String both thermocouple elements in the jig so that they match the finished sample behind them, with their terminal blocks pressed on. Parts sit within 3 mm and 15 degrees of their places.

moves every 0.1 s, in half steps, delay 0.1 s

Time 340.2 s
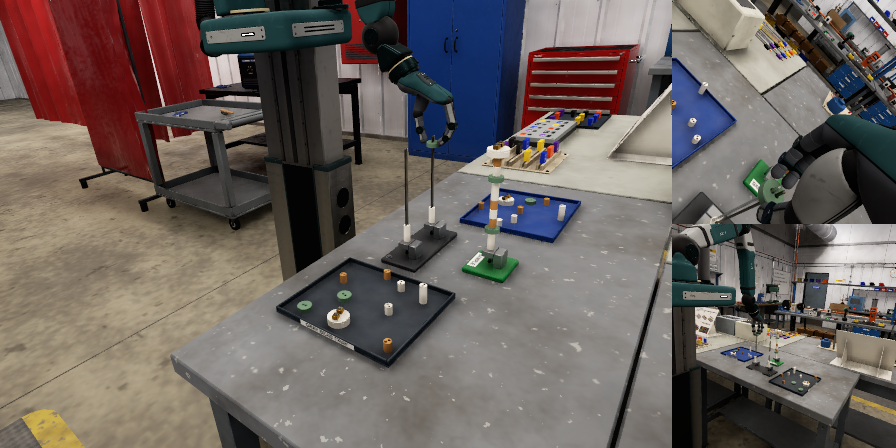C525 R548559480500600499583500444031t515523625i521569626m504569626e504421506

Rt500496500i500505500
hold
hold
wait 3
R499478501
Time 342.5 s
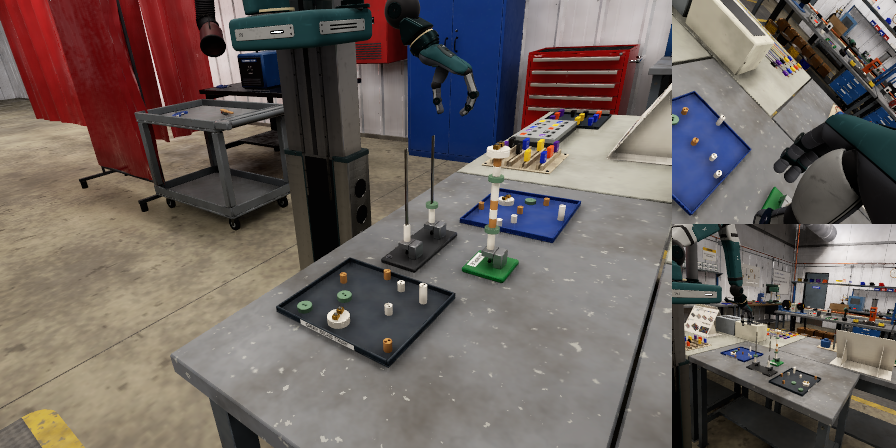C525 R565548504500600499583500444040t515519625i521575626m504575626e517412533

B433500500
B432500499
B431500499
B433500500
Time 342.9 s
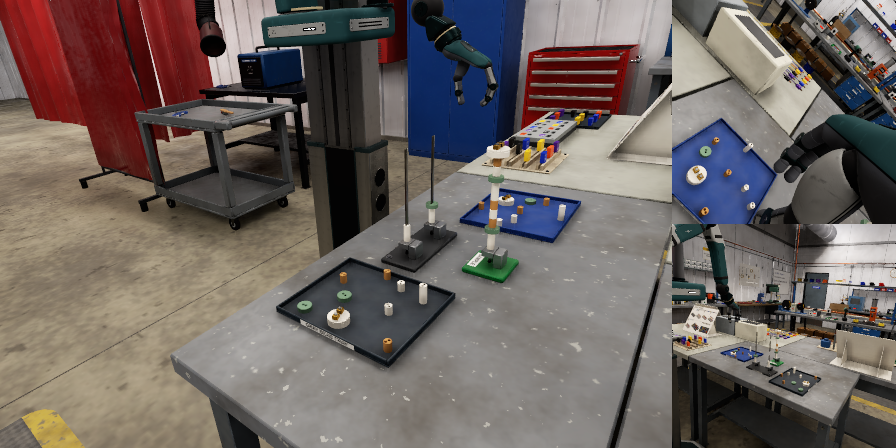C525 R583548527500600499583500444040t515519625i521575626m504575626e535412556

B436500500
B441500500
B446500499
B453500499
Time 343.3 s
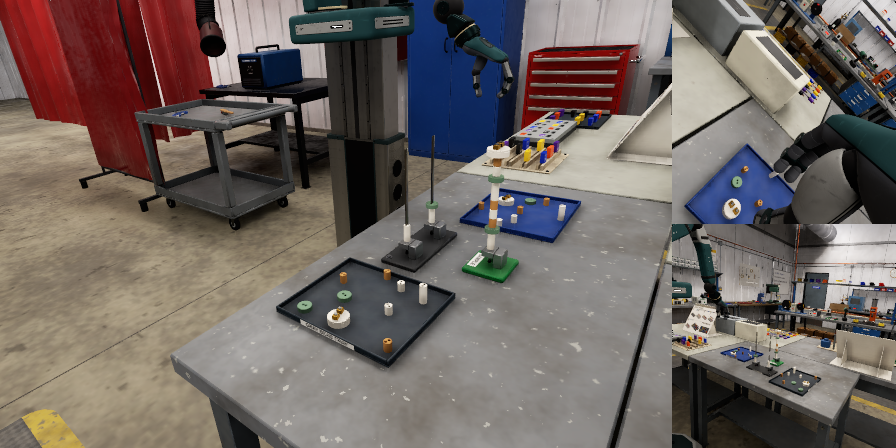C525 R599548548500600499583500444040t515519625i521575626m504575626e551412577

B462500500
B471500500
B480500500
R497500497 B490500500
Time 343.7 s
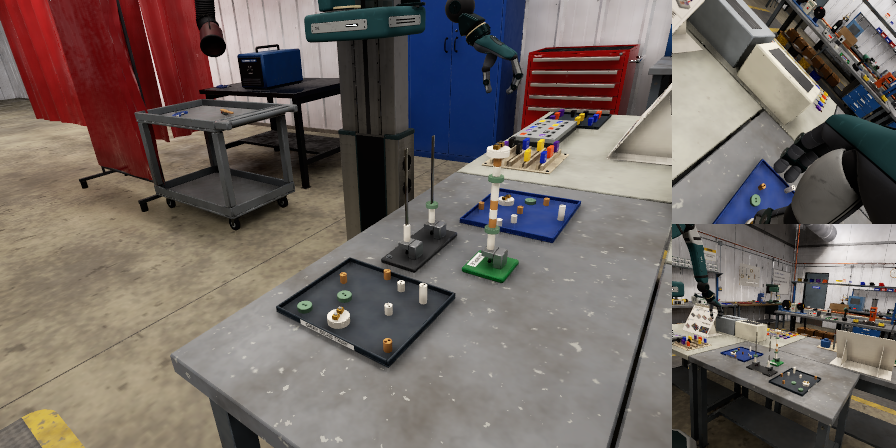C525 R608548558500600499583500444040t515519625i521575626m504575626e559412587

hold
hold
hold
hold
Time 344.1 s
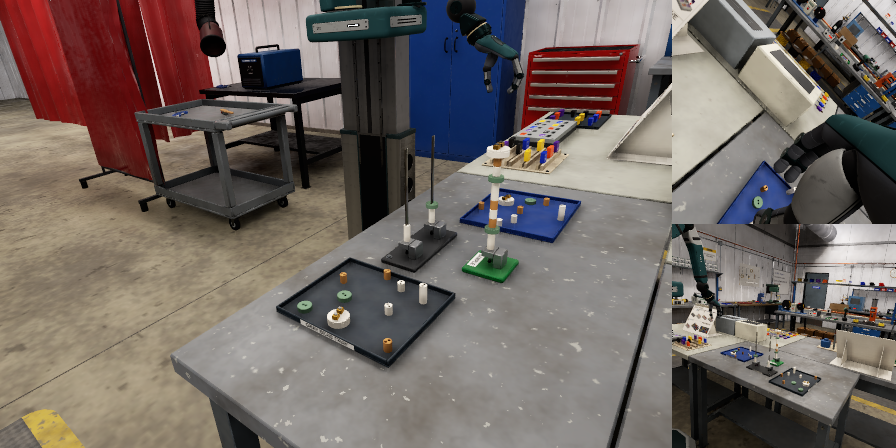C525 R608548559500600499583500444040t515519625i521575626m504575626e559412588

R502500484500504500500t501501500i500499500m500499500
R500500463500506500500
R498500443500510500500
R499500431500512500500t500501500i500499500m500499500
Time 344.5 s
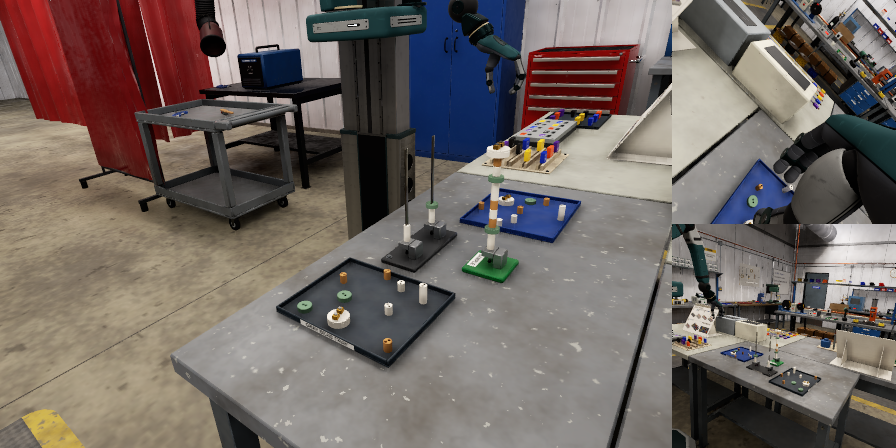C525 R608548552500600499580500440039t515520625i521574626m504574626e558413585

R501500421500514500500
R501500412500514500500t500501500m500499500
R502500408500514500500
R499500408500512500500t500501499i500498499m500499499
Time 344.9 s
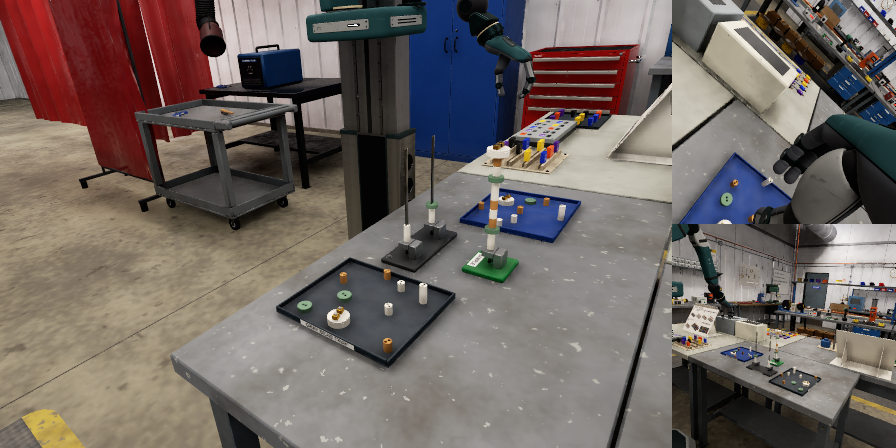C525 R609548534500600500573500432037t515521625i521573626m504573626e556417578

R499498408497512500500t500501500i500499500
R499502411499512499500i500498500
R499516417499510499500t500504500i500497500m500498500
R498532424499508499500t499500500i500499500m500501501
